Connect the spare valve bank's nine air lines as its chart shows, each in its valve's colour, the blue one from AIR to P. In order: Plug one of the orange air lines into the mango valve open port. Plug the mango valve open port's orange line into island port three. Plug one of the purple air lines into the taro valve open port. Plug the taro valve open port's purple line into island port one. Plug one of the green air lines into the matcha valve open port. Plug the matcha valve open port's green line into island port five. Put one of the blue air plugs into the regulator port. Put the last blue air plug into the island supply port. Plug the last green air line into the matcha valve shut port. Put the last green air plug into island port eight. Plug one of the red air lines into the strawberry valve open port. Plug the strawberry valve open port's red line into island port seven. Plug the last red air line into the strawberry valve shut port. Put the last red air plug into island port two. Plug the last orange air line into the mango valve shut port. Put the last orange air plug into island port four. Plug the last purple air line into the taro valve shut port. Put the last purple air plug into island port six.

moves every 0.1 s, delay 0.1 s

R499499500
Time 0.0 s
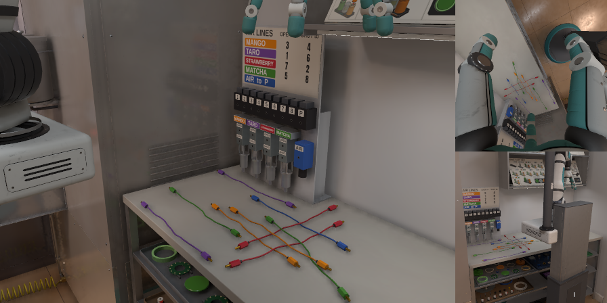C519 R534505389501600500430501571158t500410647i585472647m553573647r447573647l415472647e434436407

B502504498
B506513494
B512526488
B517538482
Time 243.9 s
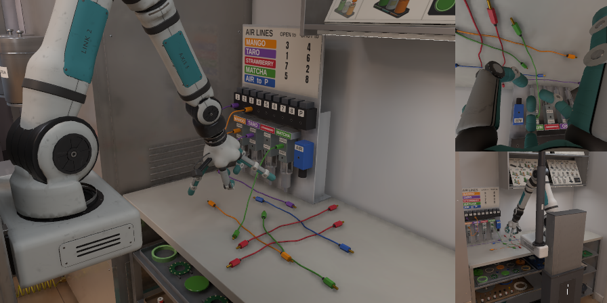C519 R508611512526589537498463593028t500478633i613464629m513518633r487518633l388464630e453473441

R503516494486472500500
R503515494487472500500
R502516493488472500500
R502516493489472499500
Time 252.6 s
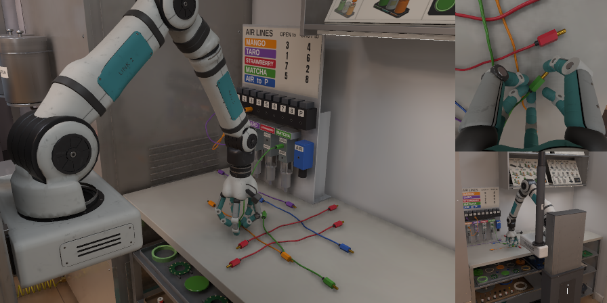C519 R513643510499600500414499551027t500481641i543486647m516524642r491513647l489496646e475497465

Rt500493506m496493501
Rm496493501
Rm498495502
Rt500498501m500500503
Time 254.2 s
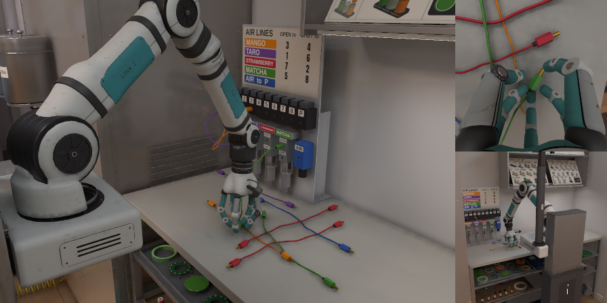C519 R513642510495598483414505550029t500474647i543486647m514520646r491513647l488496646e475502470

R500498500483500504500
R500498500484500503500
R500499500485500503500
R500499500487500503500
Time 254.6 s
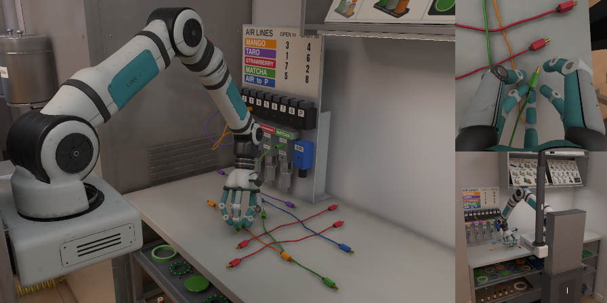C519 R513642509490591459413513548029t500474647i543486647m514520646r491513647l488496646e476512477

R500499500490500502500
R500499499493500502500
R500499499496500501500
hold
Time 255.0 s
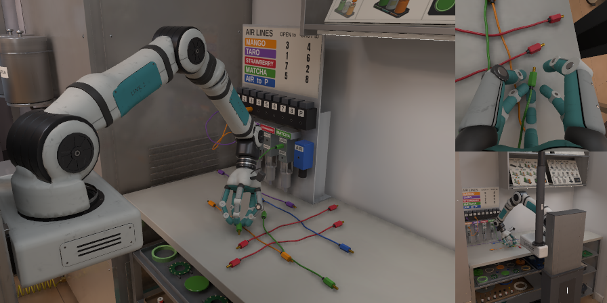C519 R513641510487582445413517546029t500474647i543486647m514520646r491513647l488496646e478521482

hold
hold
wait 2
R499500499
hold
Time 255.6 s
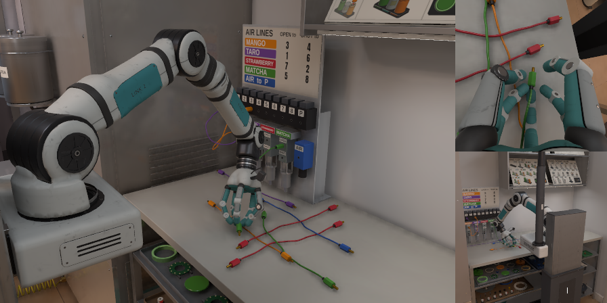C519 R513641510487582444413518546029t500474647i543486647m514520646r491513647l488496646e478522482

R500500498
hold
hold
hold
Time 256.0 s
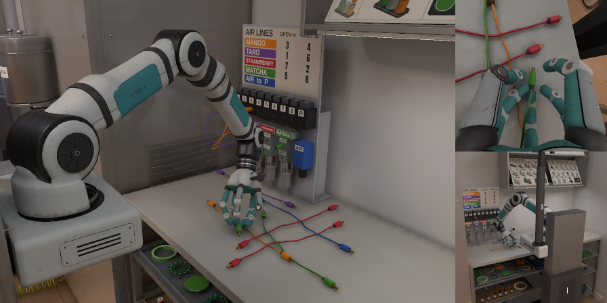C519 R513642509487582444413518546029t500474647i543486647m514520646r491513647l488496646e478522482

Rt500510500i490503500m495493500
Rt500512500i492503502
Rt500510500i492503502m495493500
Ri492503502m495493500
Ri492503501m495493499
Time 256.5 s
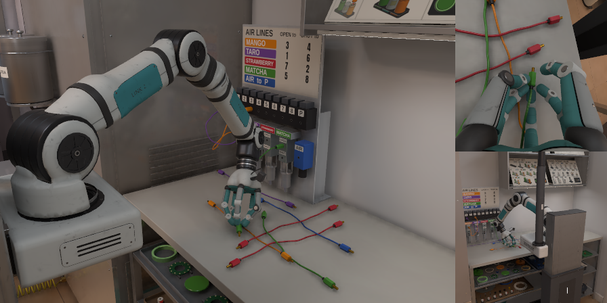C519 R513642509487582444413518546017t500484647i536488648m510514647r491513647l488496646e478522482

Ri492502501m496494499
Ri492502501m497496500
Ri492502501m497496500
Ri490503499m496496499l501500500
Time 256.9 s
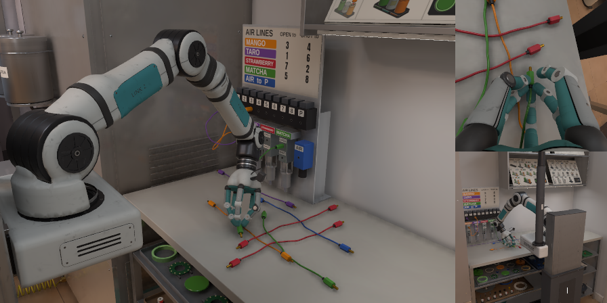C519 R513642509487582444413518546011t500486647i527491650m506508647r490513647l488496647e478522482

Ri488504497m496495498l502500500
Ri487505496m496495497l503501500
Ri487504495m497496496l505502498
Ri490503496m499500498l506504497
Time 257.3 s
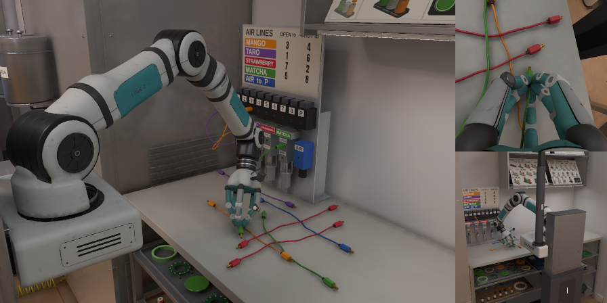C519 R513642509487582444413518546009t500486647i513496648m504506647r490513647l487495648e478522482

hold
Ri494503497m501500500l502502497
Rt500504500i498502500m499497498r503497500l499500498
Rt500506500i495503497m498495497r505493499l512504494
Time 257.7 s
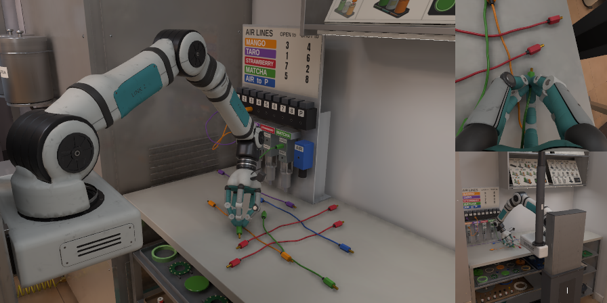C519 R513642509487582444413518546011t500486647i509496647m504508647r490513647l488497647e478522482

Rr506492498l512503495
Ri494502496r506492496
Rr506492496
Rr507489494
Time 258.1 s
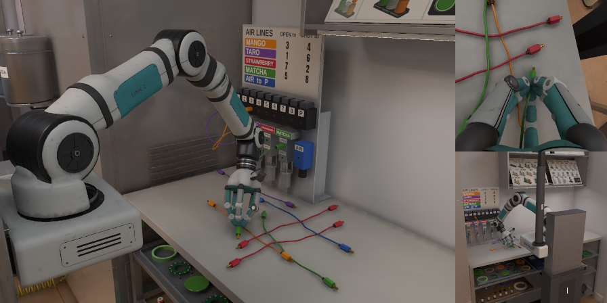C519 R513642509487582444413518546006t500489648i510497647m505509647r493510647l491497646e478522482

Rr507488493
Rr505491494
Rr504494496
Rr503494496
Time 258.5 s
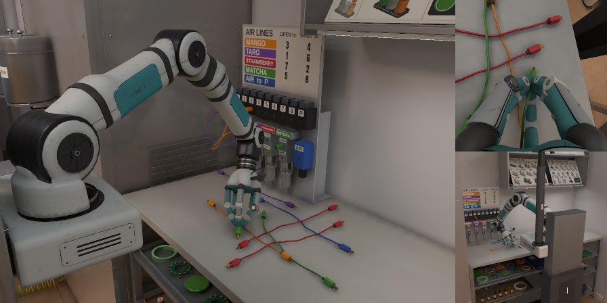C519 R513642509487582444413518546005t500488648i510497647m505508647r494509647l492496646e478522482

Rr504494496
Rr504494496
hold
hold
R498494501500497499500
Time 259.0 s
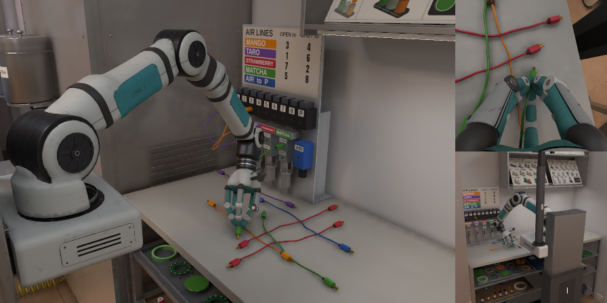C519 R513642509487582444413518546006t500488648i510497647m506508647r494509648l491496646e478522482

R496487503500493498500
R494480506501489497500
R494475508501485495500
R495474510500483494500
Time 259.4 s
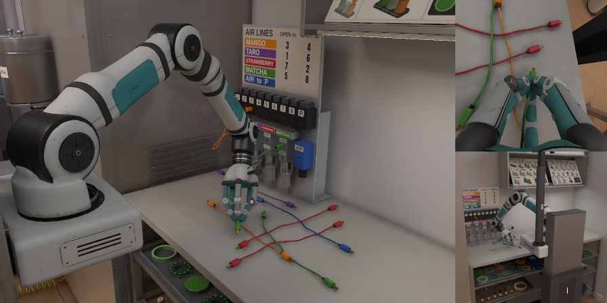C519 R512637511495582443409520537006t500488648i510497647m505508647r494509647l491497646e474518482

R496478511500483494500
R497482511500482495500
R498483511500482495500
R499484511499482494500
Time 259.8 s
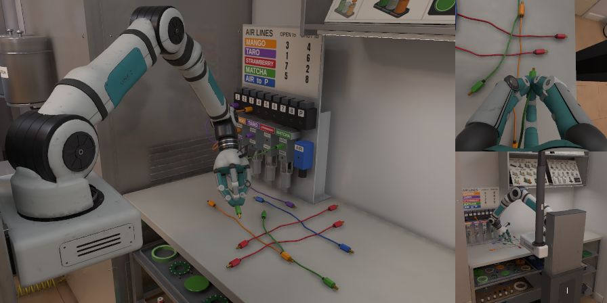C519 R510628516517582445405528512006t500488648i510497647m505508647r494509647l491497646e465509482

R499485512499483494500
R499486513499483495500
R500486512499482495500
R500487512499482495500
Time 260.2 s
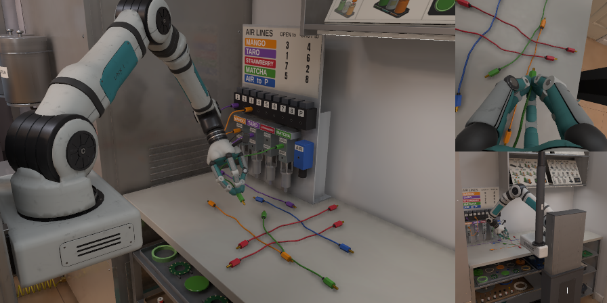C519 R511621522537579451407535487006t500488648i510497647m505508647r494509647l491497646e458504482

R499486512498482495500
R500486513498482495500
R500486513498482495500
R500486512498483495500
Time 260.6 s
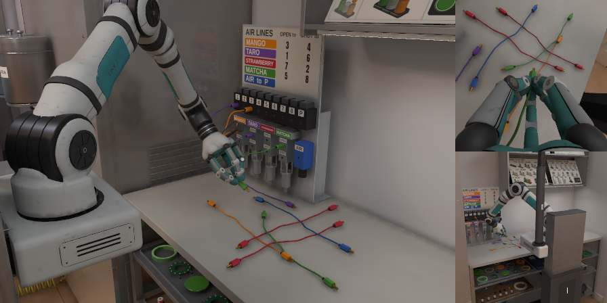C519 R511615529555574462418541461006t500488648i510497647m505508647r494509647l491497646e453500481

R500485513498483495500
R500486513497483495500
R500485514497482495500
R501485514497482495500
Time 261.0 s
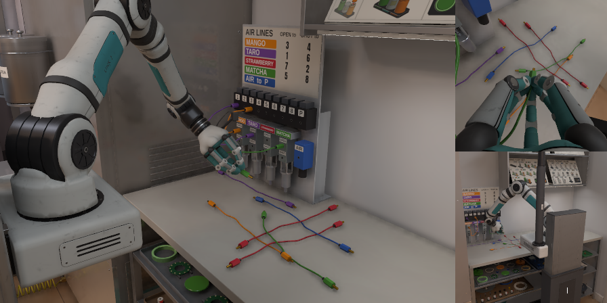C519 R512609537570568477436545437006t500488648i510497647m505508647r494509647l492497646e448496478

R501485513497483494500
R501485513497483494500
R501484514497482495500
R501484514496482495500r504493496
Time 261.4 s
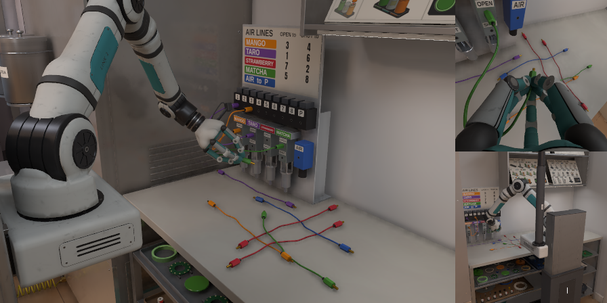C519 R513603543578562492456546423006t500488648i510497647m505508647r494509647l492497646e446494476

R501484515496483494500r504494496
R501484516496483494500
R501483516496483494500
R501483515496483494500
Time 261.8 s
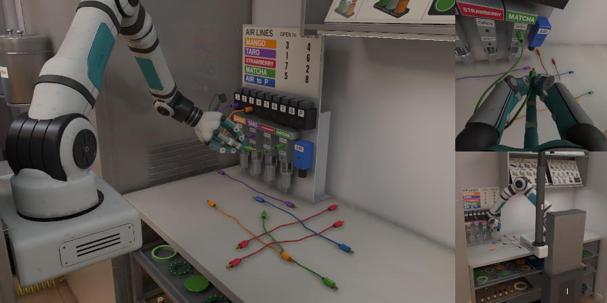C519 R513595552583554512485542410006t500488648i510497647m505508647r494509647l492497646e444490473

R501482515496483493500
R501482515496484493500
R502483516495484493500
R503482517495484492500
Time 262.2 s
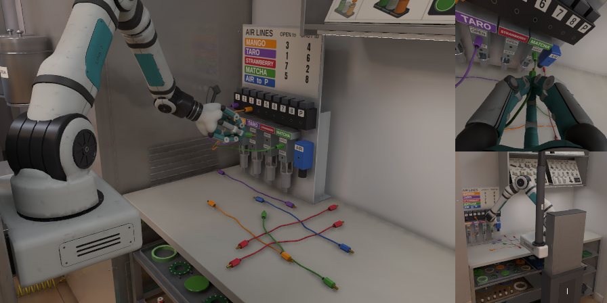C519 R514589559584548527509537407006t500488648i510497647m505508647r494509647l492497646e444488470

R504482518496484492500
R507483519496486492500
R510485520497488493500r503494497
R514490518499493495500
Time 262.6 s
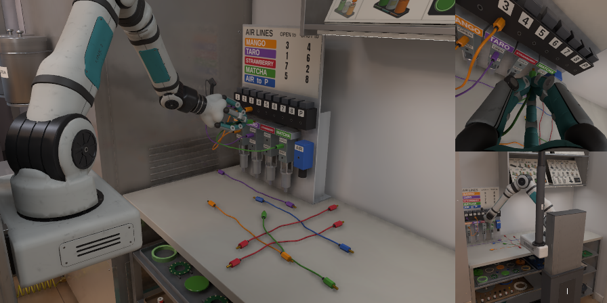C519 R516581568581541543534527410006t500488648i510497647m505508647r494509647l492497646e445487469

R516496514501499498500r506490494
R511498508502501499500r509486490
Rr509485489
R500498498r505491494
